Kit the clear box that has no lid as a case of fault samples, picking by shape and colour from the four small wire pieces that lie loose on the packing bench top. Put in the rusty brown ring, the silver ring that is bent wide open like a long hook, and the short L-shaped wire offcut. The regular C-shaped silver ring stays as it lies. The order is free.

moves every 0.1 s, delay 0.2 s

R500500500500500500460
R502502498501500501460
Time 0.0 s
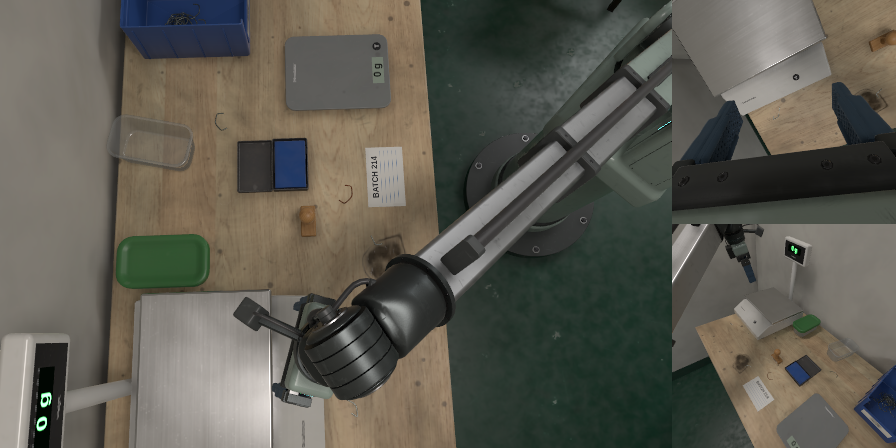C578 R491677249471596500525508597094e525633263

R504506495502501502460
R509513490503502504500
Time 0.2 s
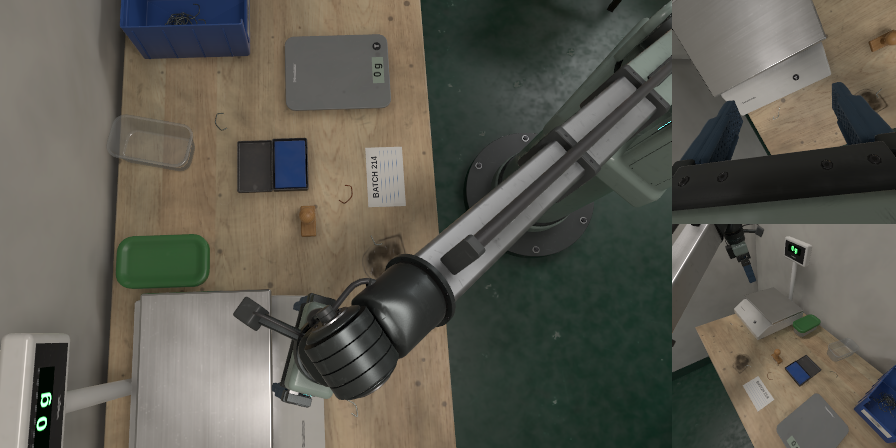C578 R491677248470595500525507597094e526634262

R514520485504502506500
R519527480506503508460
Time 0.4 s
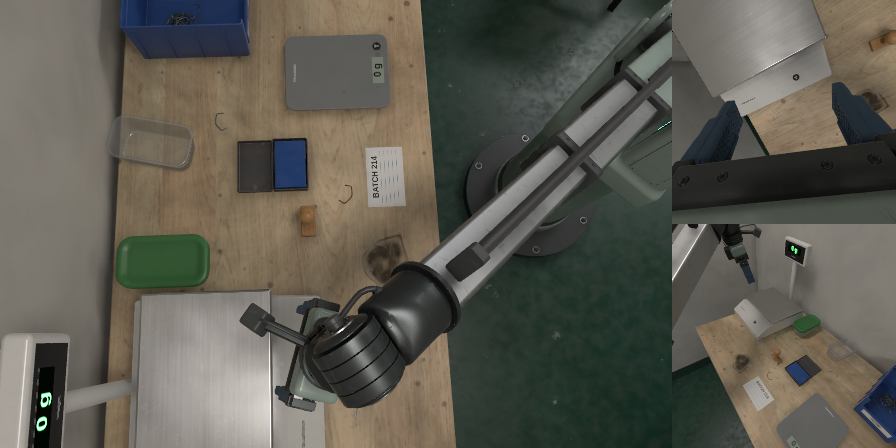C578 R493680246468595503526506596086e528637259

R522534476508504510460
R523538476508504511460
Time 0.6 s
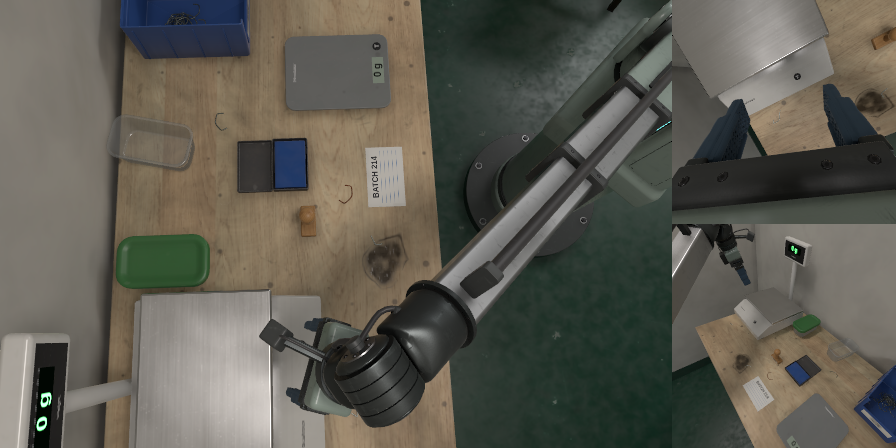C578 R497686242462592507528504596068e535643254

R523538477507504512460
R523540478507504513468
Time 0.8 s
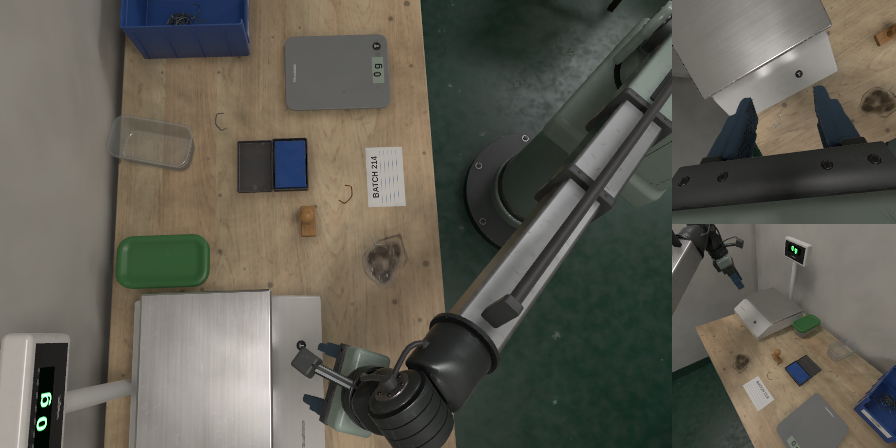C578 R501694237455588514530500595050e543652246

R523540479506504513500
R523541479506504513500
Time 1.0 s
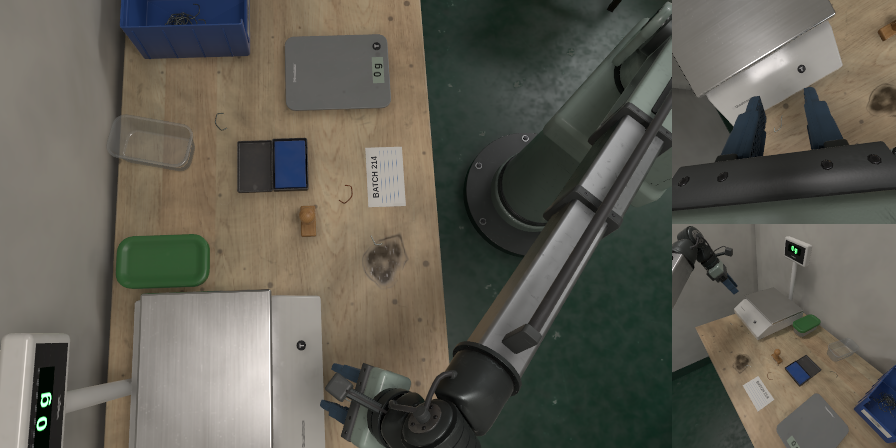C578 R506702233448583520533498594032e552663239

R522542480506504513500
R522543481505503513500
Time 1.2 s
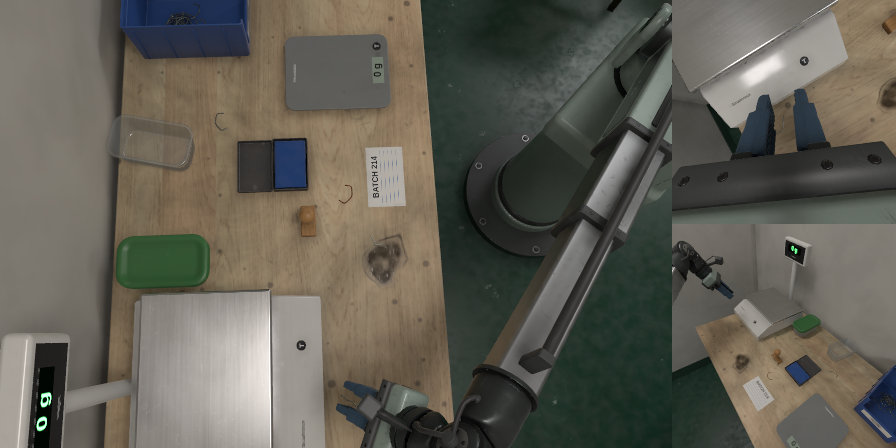C578 R511711228441577525536498593018e560674233

R522544482504503513500
R520544484504503512500
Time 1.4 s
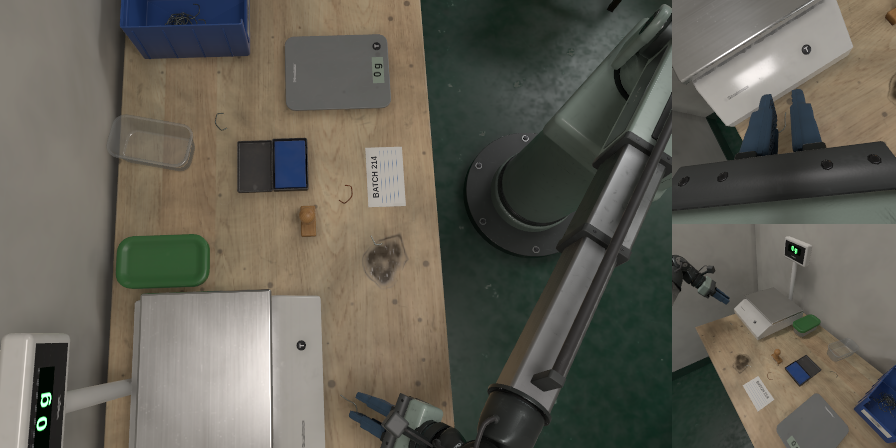C578 R516720224434569530539498592018e568686227

R519545485503502510500
R517543486502500507500
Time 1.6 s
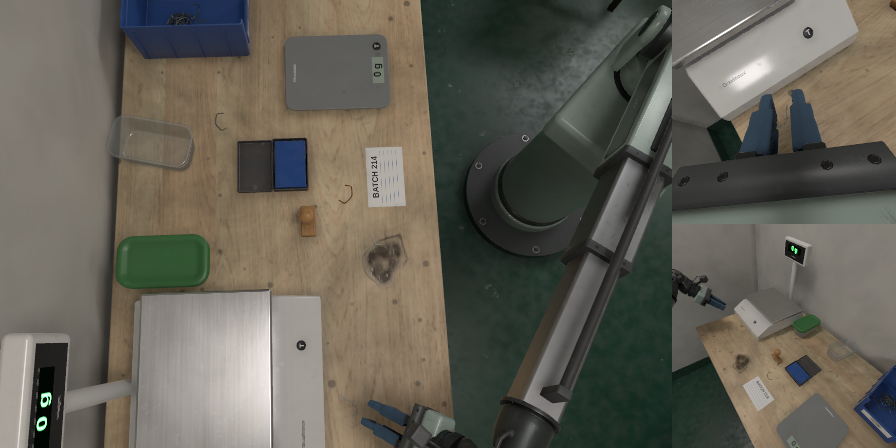C578 R520730220429562533541499591018e575698222

R514540488501499504500
R510530492
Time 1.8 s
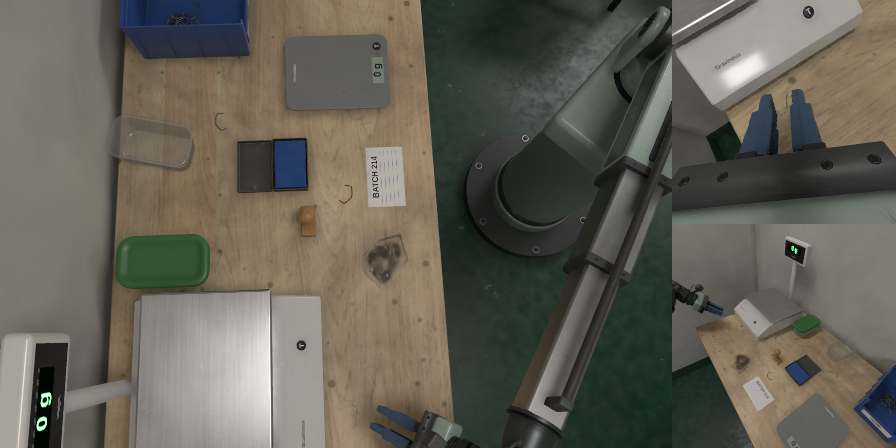C578 R524739217425557534542500591018e580709219

R507521495500499500500
R503511497
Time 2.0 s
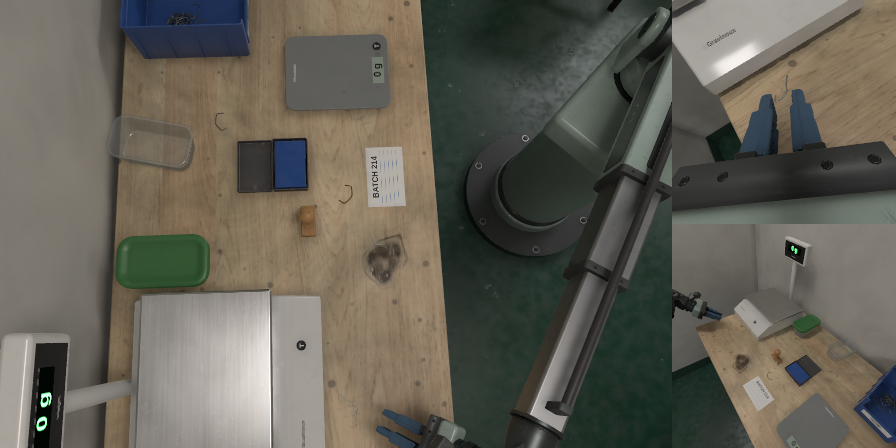C578 R526746216424556534541500591018e582716218

R501504499
hold
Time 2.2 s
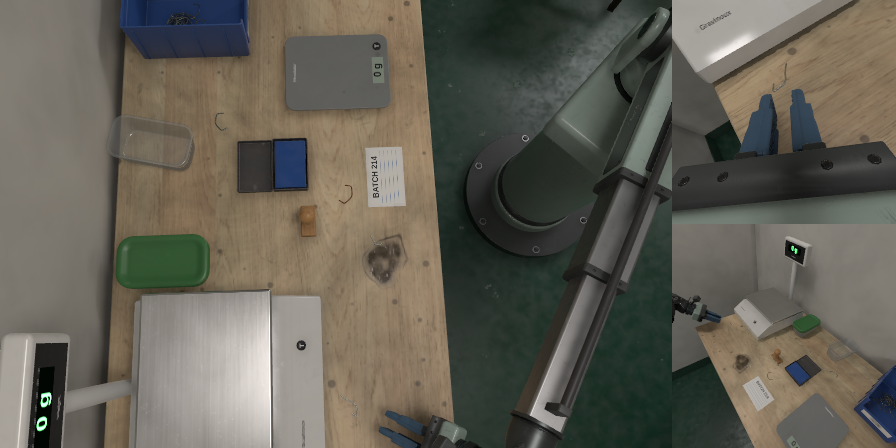C578 R527749215424556534541500591018e583719217

hold
hold
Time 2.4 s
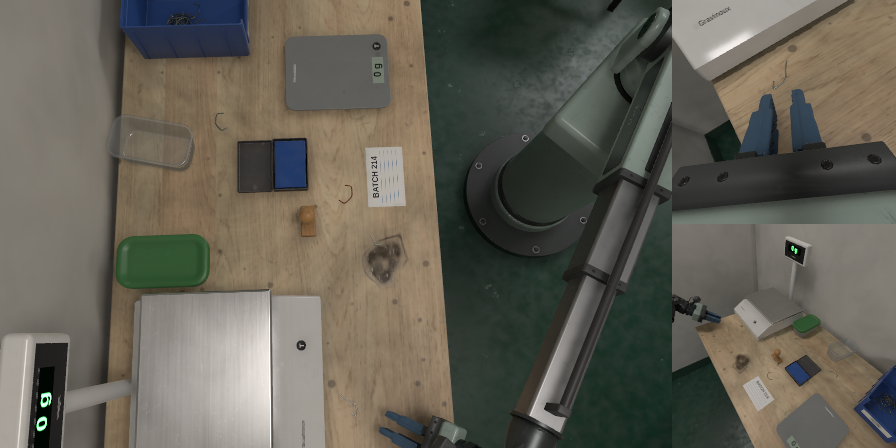C578 R527749215424556534541500591018e583719217

R496501502
R491502504
R483504508500499500500
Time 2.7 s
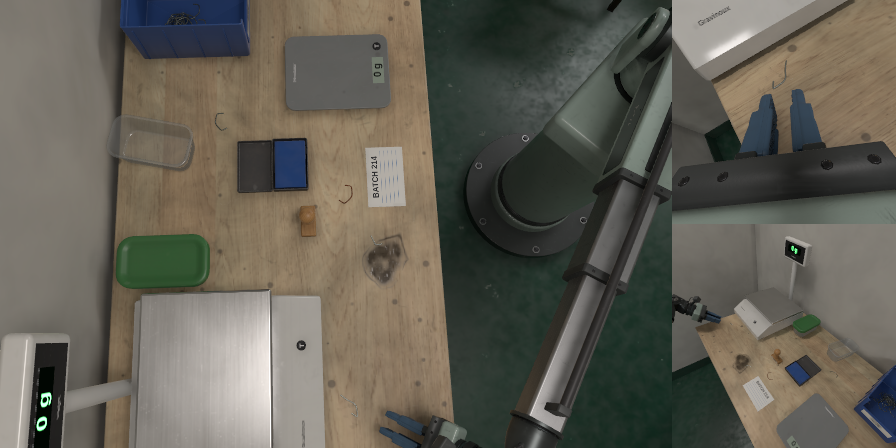C578 R527749215424556534541500591018e583719218

R477506511500498500500
R473508514
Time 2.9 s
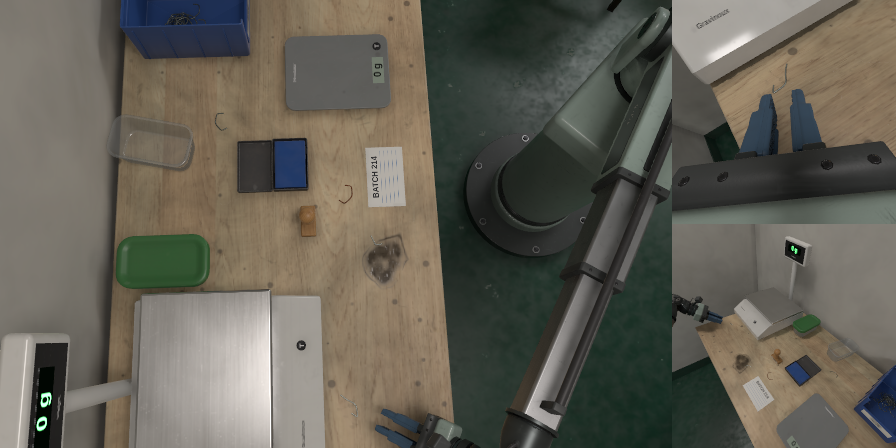C578 R524750217424556533540500592018e580719219

R474509513500499500500
R477509511500498500500
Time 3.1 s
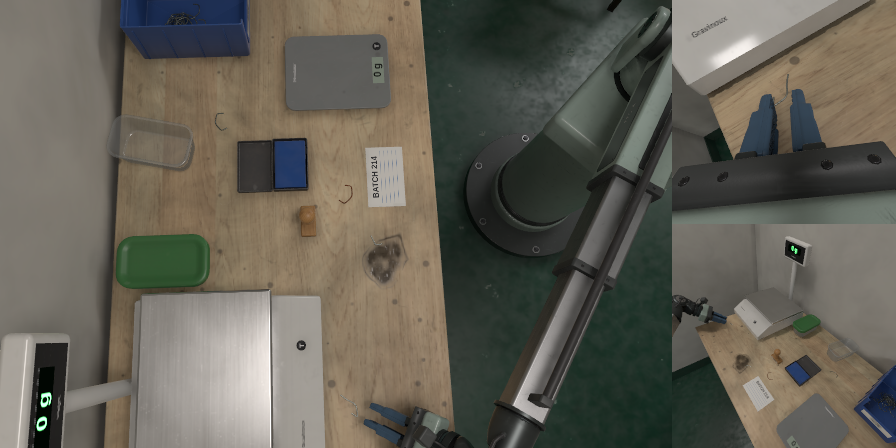C578 R518751219424556532539500592018e575721222

R484509508
R491509505
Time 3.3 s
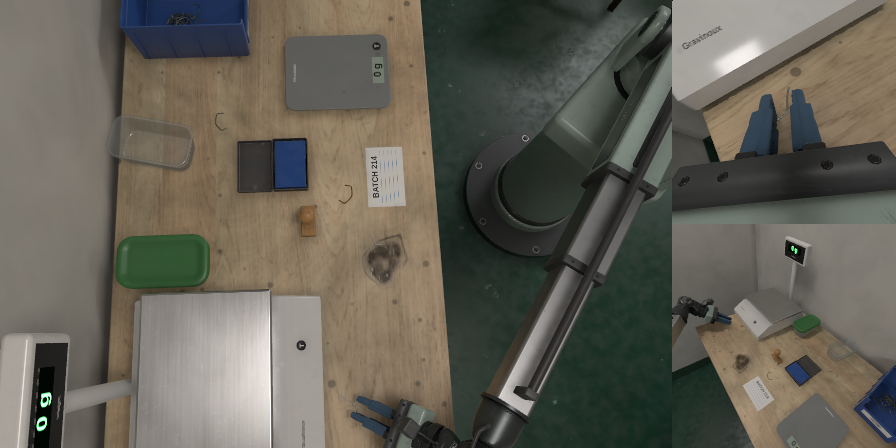C578 R513753222423556531538500593018e571723225

R496507502
R499504500
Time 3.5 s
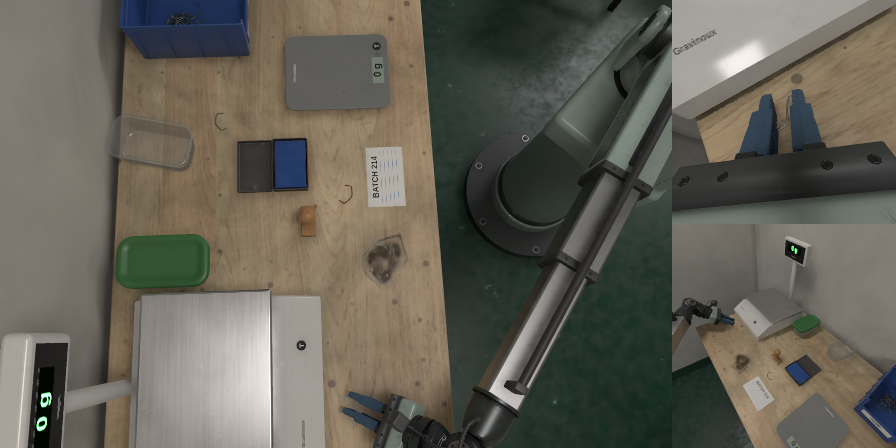C578 R510755223423556531537500593018e569724226

R500503500
hold
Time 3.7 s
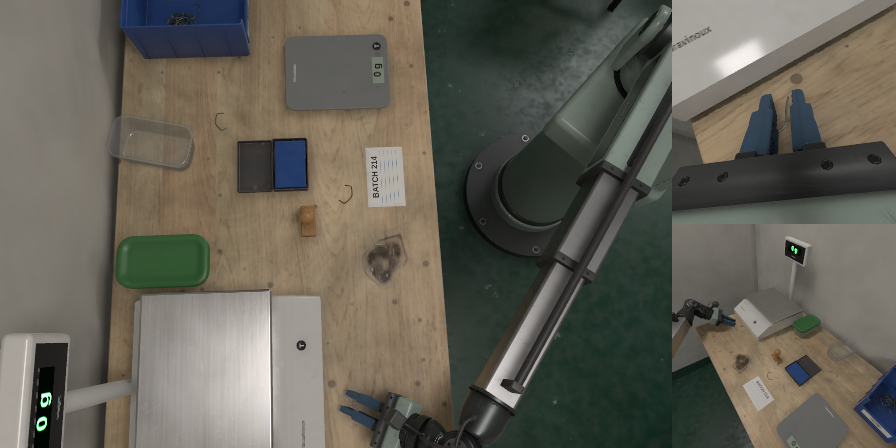C578 R510756223423556531537500593018e569725226

R500501500
R500501500500500500482
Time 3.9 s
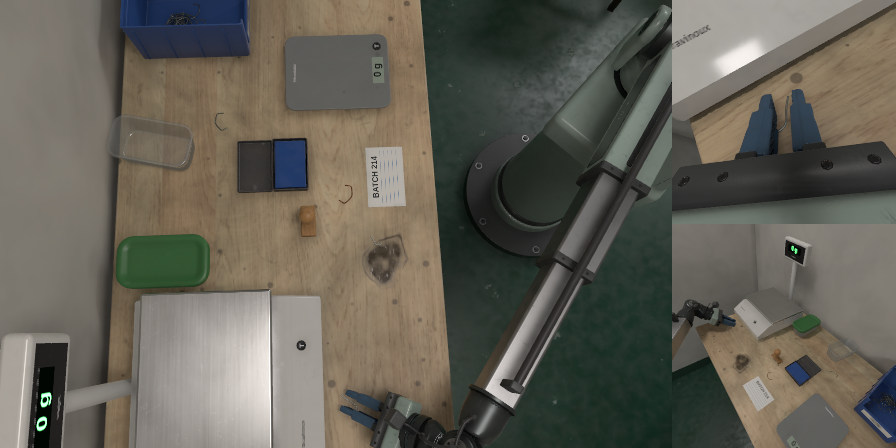C578 R510757223423556531537500593019e569726226

hold
hold
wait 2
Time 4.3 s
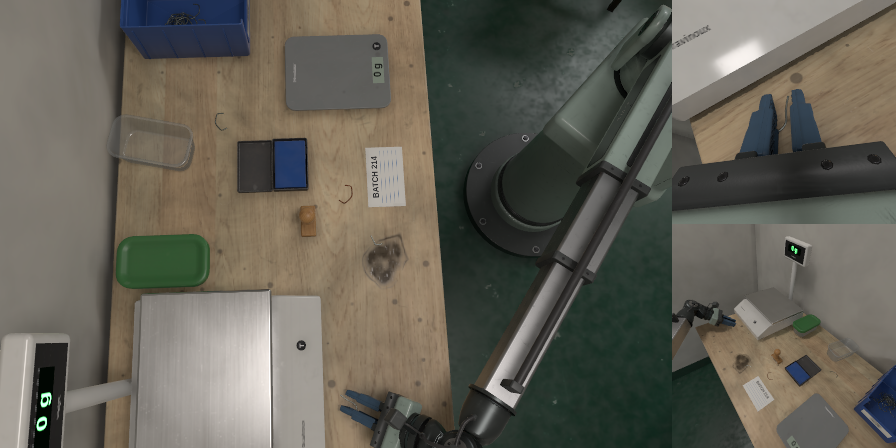C578 R510756223423556531537500593010e569726226

hold
hold
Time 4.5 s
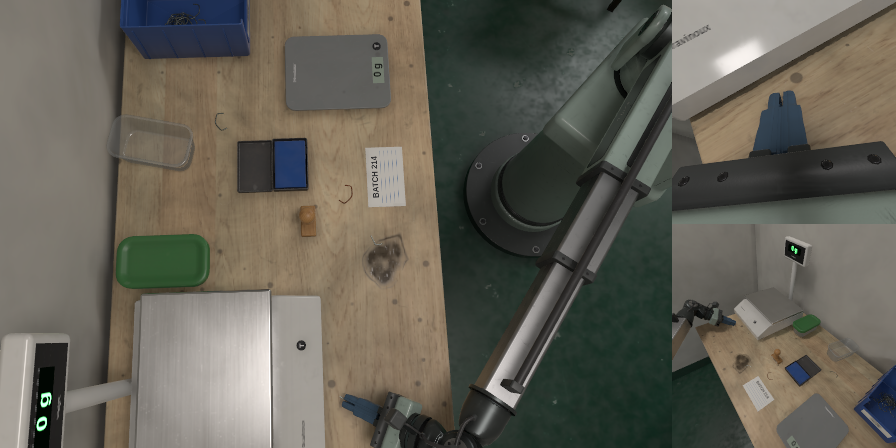C578 R510757223423556531537500593001e569726226

hold
R500495500
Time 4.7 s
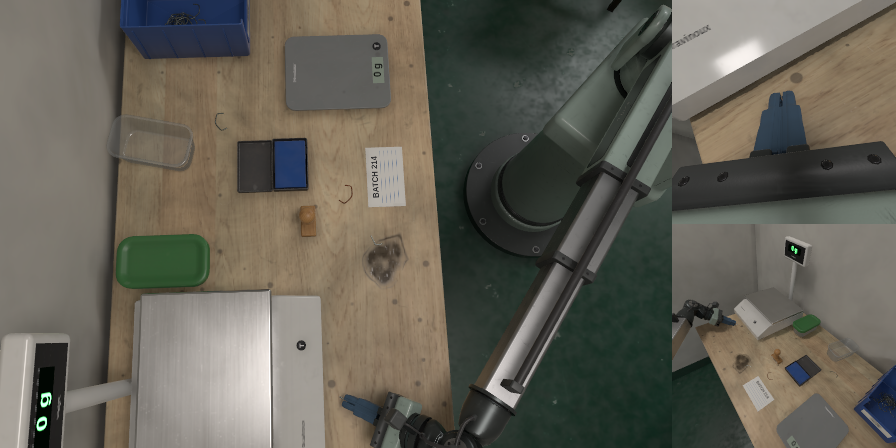C578 R510756223423556531537500593001e569726226

R500488500
R498475501
R494466504500501500500
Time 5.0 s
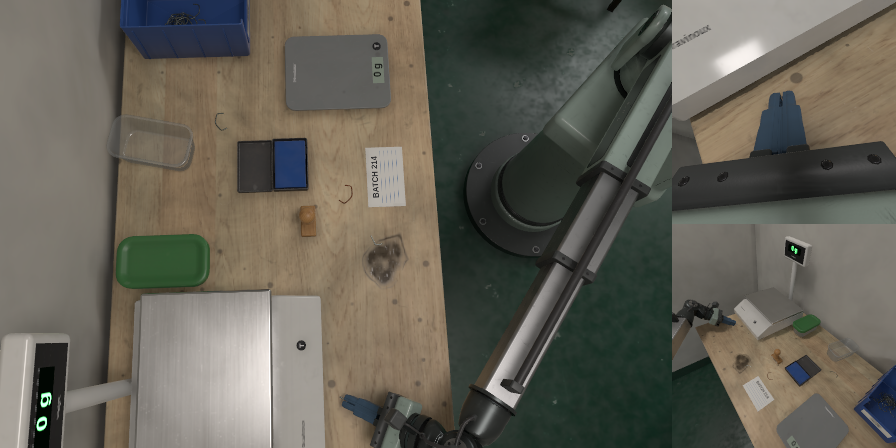C578 R510755223423556531537500593001e569724226

R488460509500502500500
R481458515500503500500
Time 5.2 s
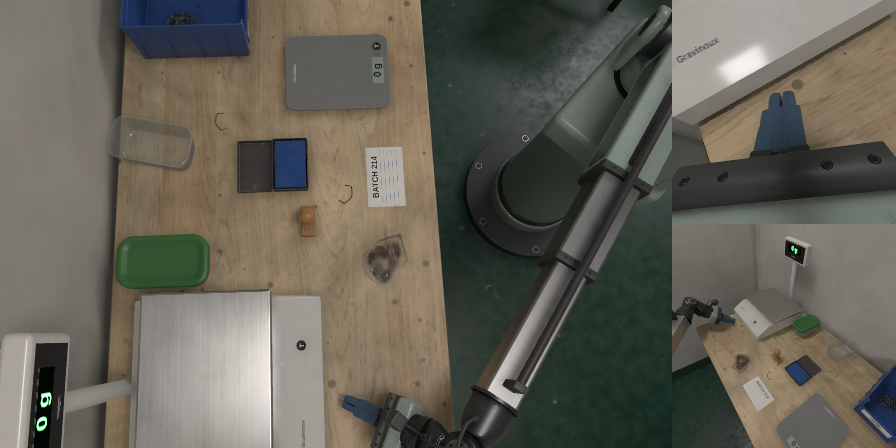C578 R509749224423556531537500593001e567717226

R473463521500504500500
R467470527500505500500
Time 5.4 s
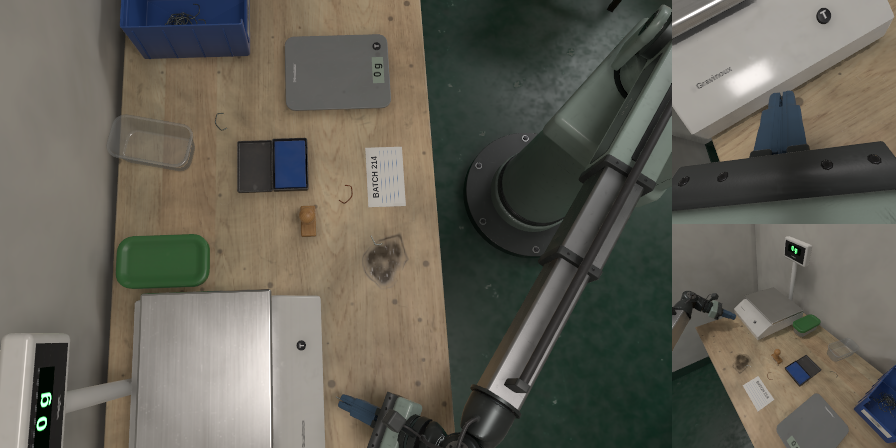C578 R506740226424556532539500592001e564709228

R463478532500506501500
R461484535500506501500
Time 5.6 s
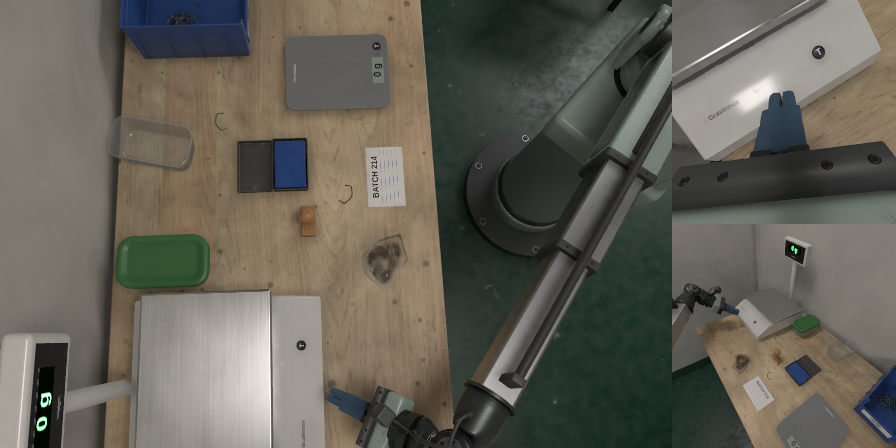C578 R500733231425556535542500591001e557703231

R460489537500506500500
R460492539500507500500
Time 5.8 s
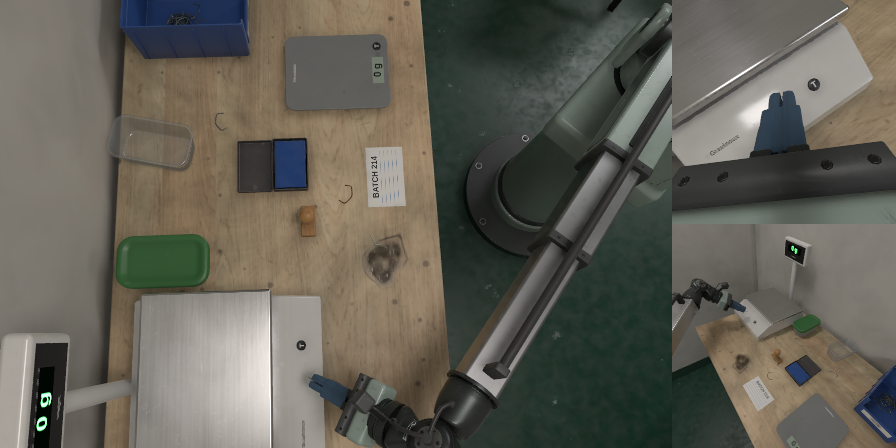C578 R492728238426556538546500589001e548700236

R461495540500507500500
R463497540500506500500
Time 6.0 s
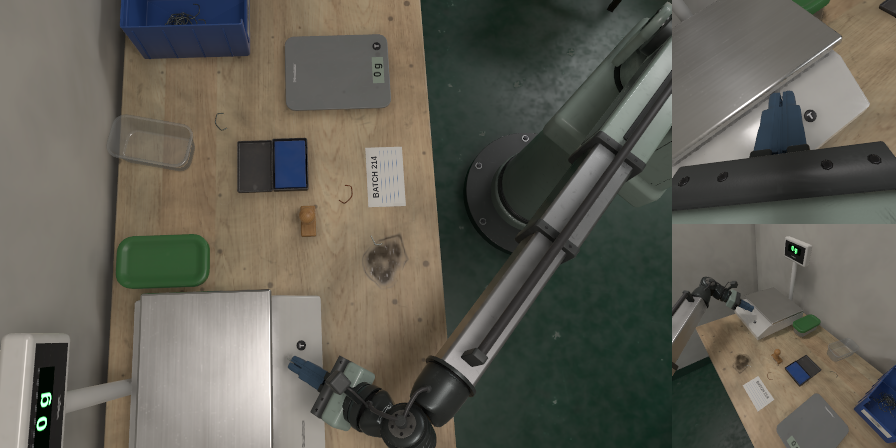C578 R483726246428556541550500587001e539698242

R464499541500506500500
R465501542500505500500
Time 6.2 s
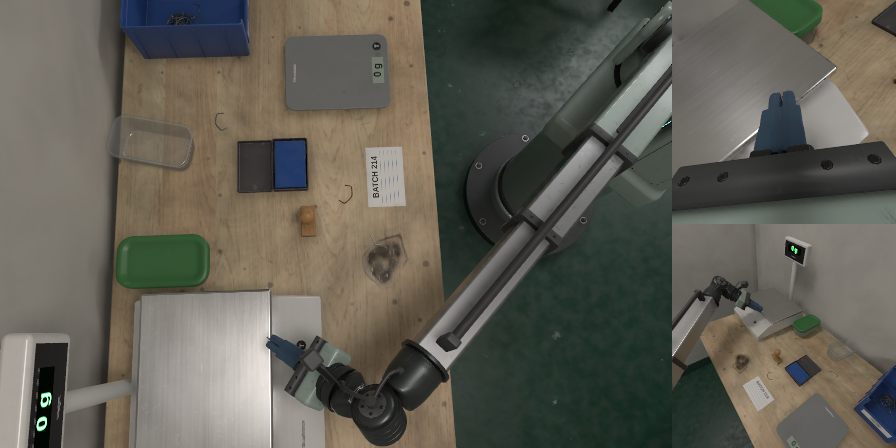C578 R475725255431556545555500584001e531697248

R465502543500504498500
R467503543500502497500
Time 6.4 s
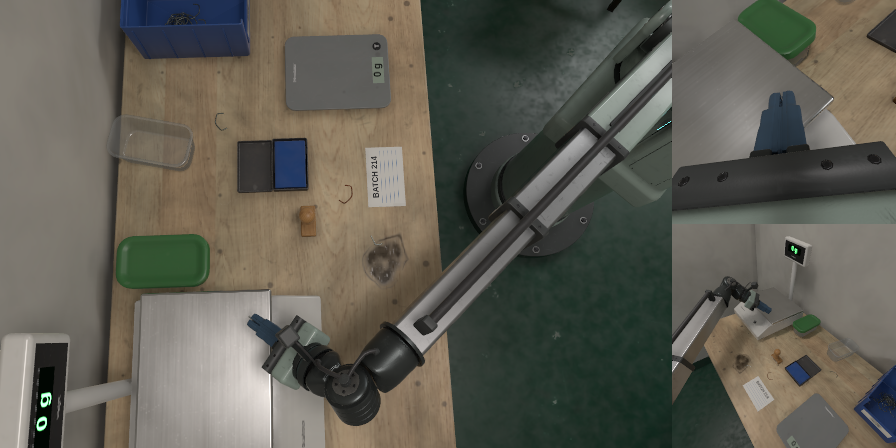C578 R467725263433556548558500581001e523697254

R467503544499499495500
R469504544498497493500
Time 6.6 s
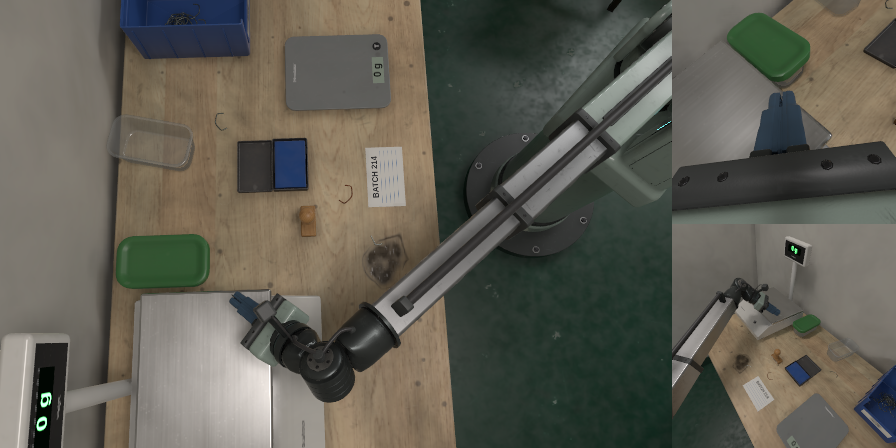C578 R460726273435558549560499580001e515697262

R470505544497496493500
R470506544497495493500
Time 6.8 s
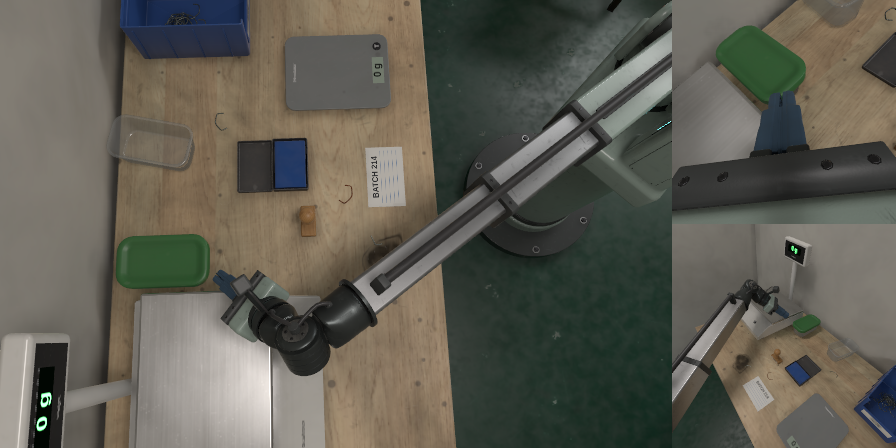C578 R453727282437561548559498581001e508696271

R472506544497494494500
R473506546497494494500
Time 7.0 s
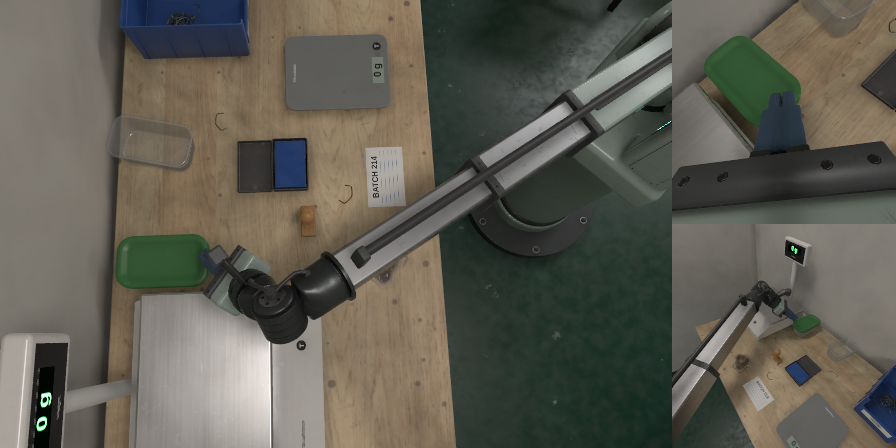C578 R446728292439565544556496583001e501695282

R474506548497494495500
R475506547497494495500
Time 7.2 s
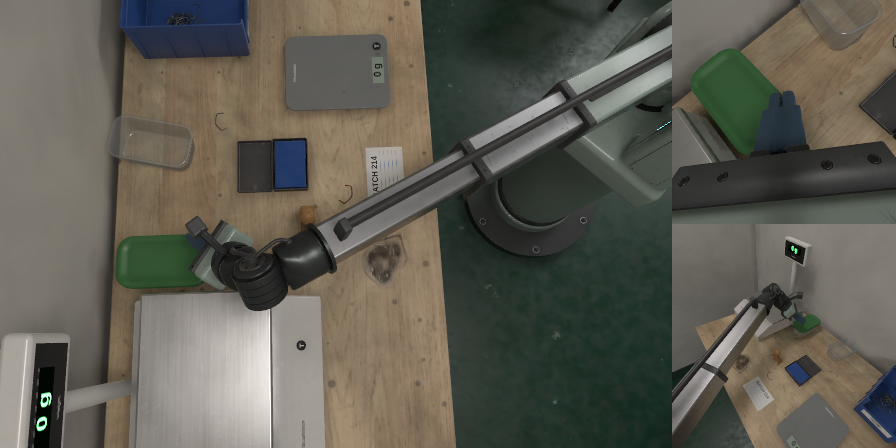C578 R440729301440569540552496585001e495694293

R476507548497493496500
R477507548497493497500
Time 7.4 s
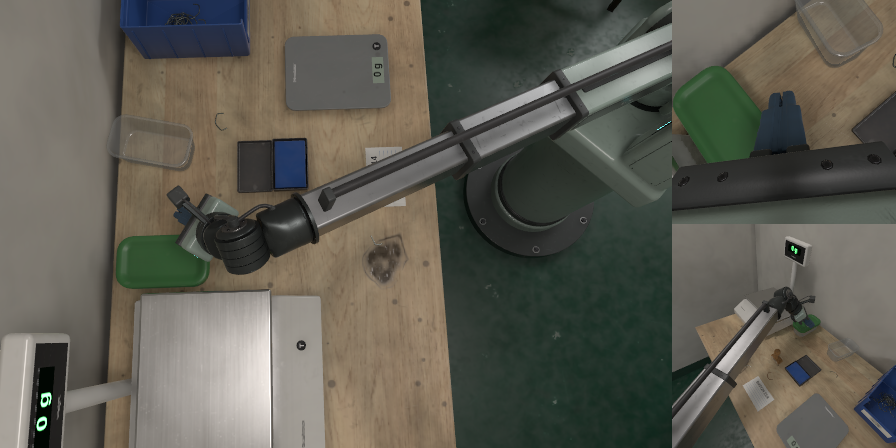C578 R435730312441572536548496587001e489694304

R479507548497493497500
R480507549497493497500
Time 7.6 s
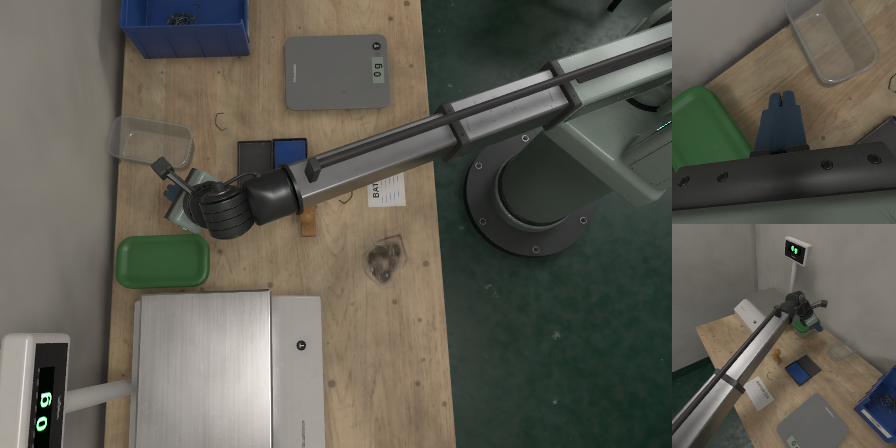C578 R429732322441575531543496590001e485694316

R483507544497494498500
R486506537497495499500
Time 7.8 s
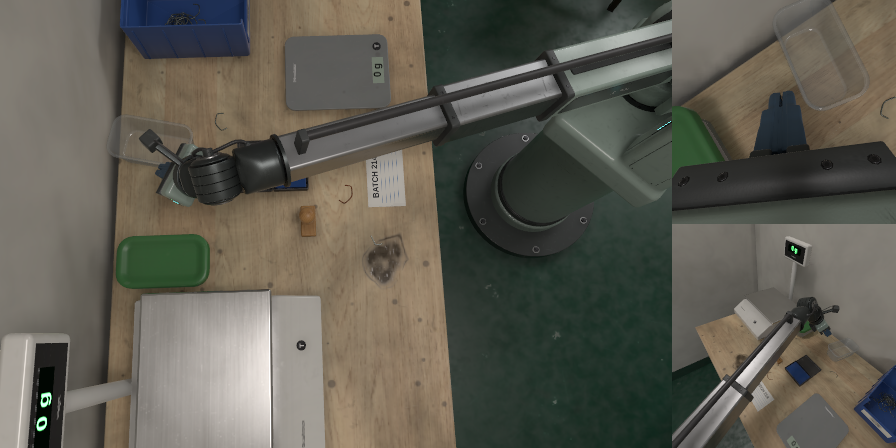C578 R425733332442577527539497592001e481694328

R490504527498497499500
R494502516499498499500
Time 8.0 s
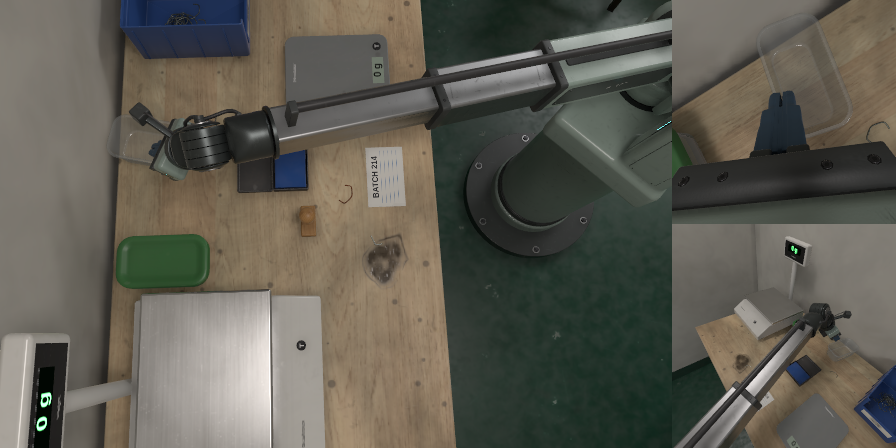C578 R421735341442578522535499594001e478695337

R497501507
hold
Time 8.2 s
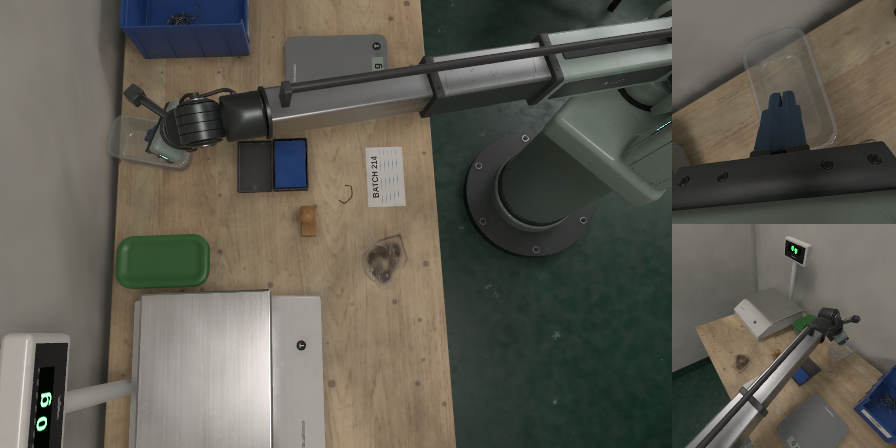C578 R419736346442579520533500594001e476695341

R500500500
hold
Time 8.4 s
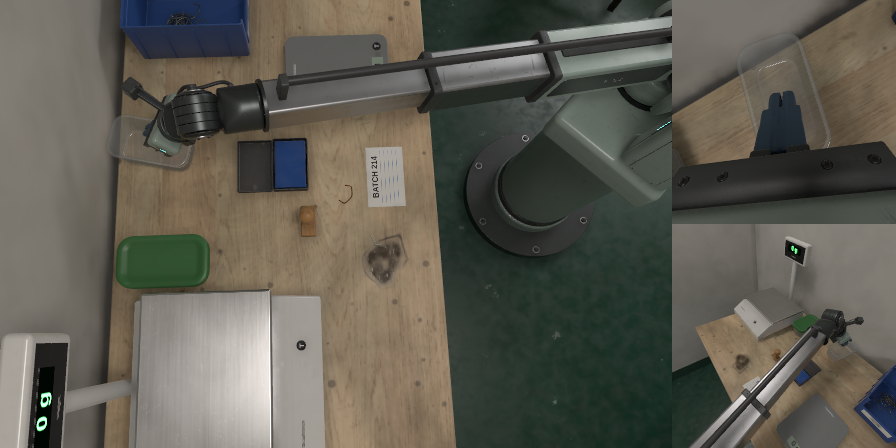C578 R419736348442579519532500595001e476695342

R500501500
R500506501
R500513502
R500523502
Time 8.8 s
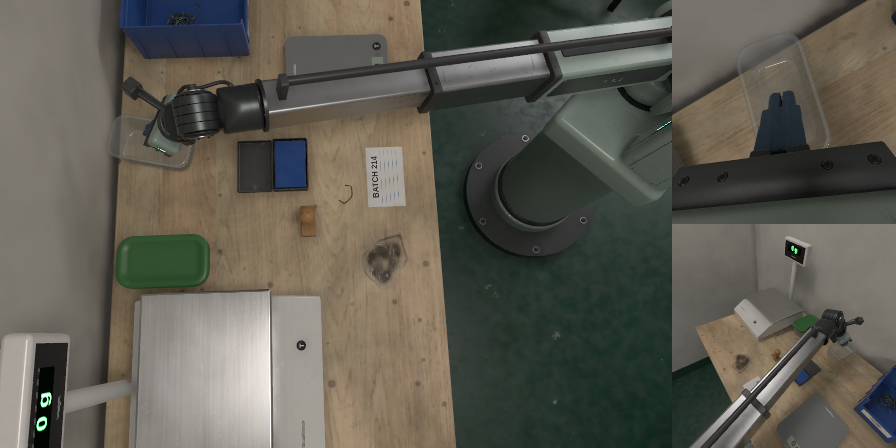C578 R419736348442579520532500595001e476696342

R500531502
R500532501
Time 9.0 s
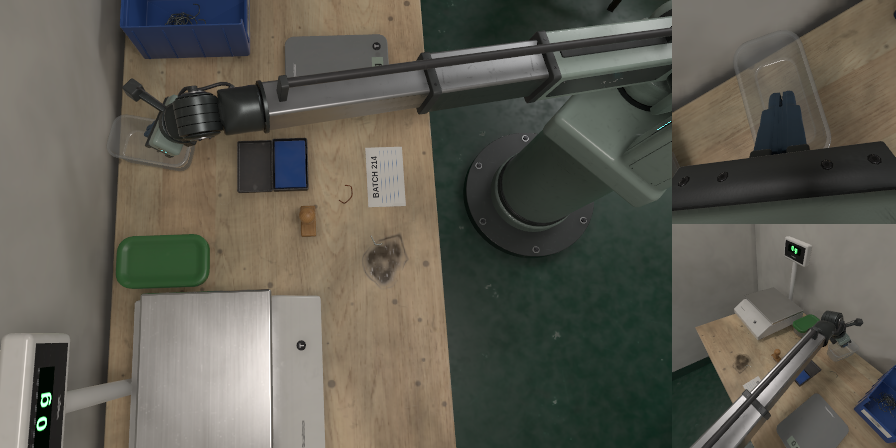C578 R419740348442579520532500595001e476700342

R500528501
R500518500
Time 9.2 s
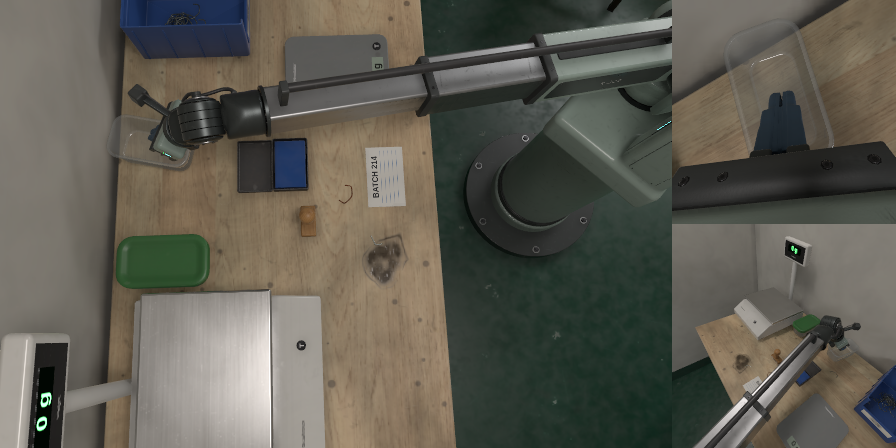C578 R419747348442579520532500595001e476706343

R500510500500500501514
R500503500500500501508
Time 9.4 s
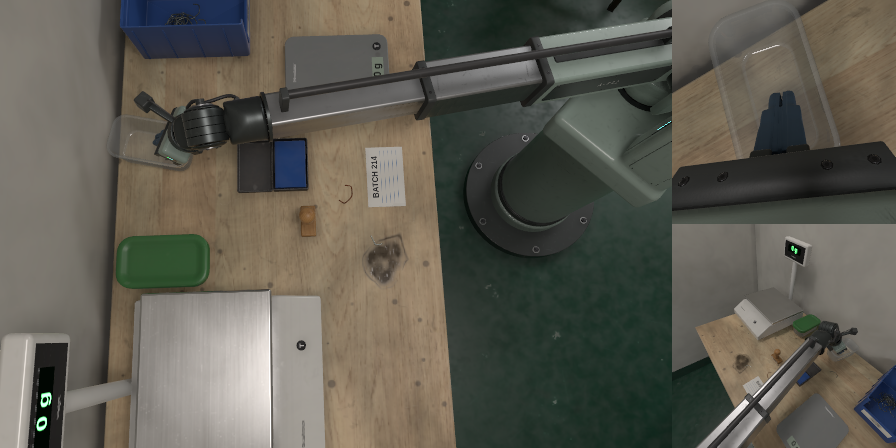C578 R419752349442579520532500595001e476710343

R500501500
hold
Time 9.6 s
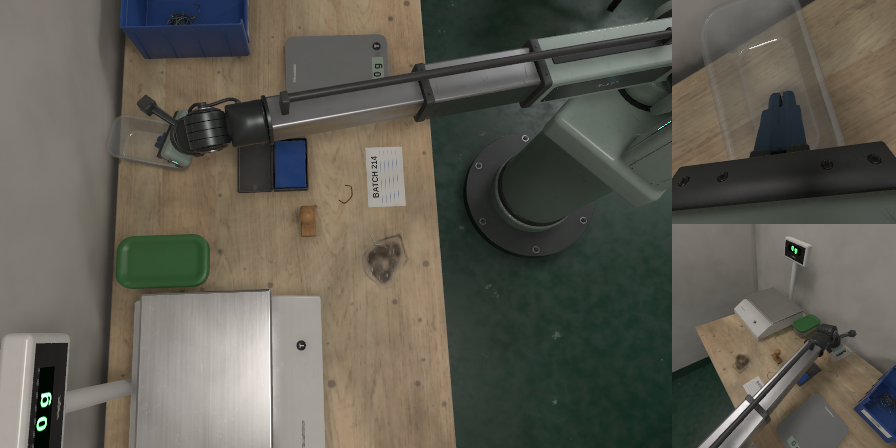C578 R419754348441578520532500595001e477712343

hold
hold
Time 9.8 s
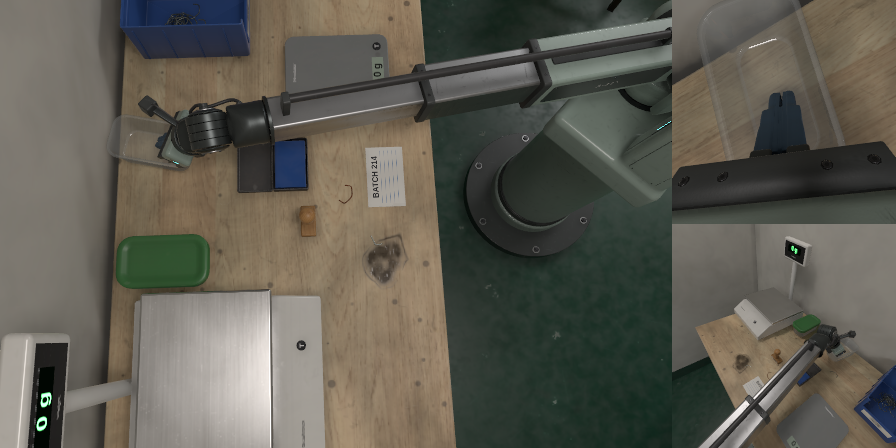C578 R419754348441578520532500595007e477712343

hold
hold
